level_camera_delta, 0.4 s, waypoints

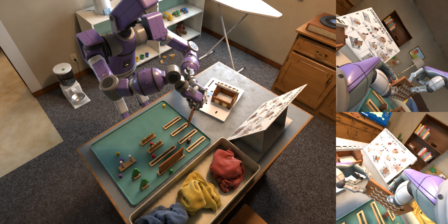R 124 782 708, 1 100 1, 95 0 -30, 2, tips 16 38 124, 23 55 126, 7 55 125, -10 42 56. L 151 817 784, -33 0 -94, -94 -5 33, 18, tips 15 -31 124, 23 -64 125, 6 -64 125, -11 -40 66. Base. Camera 1816, 0 76 65, 100 1 0

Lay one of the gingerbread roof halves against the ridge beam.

R500500500500500500498t501516494i499492497m498489495r500501500 L499500499500500500498t500499500i500504500m500502501r500500500 B500500500
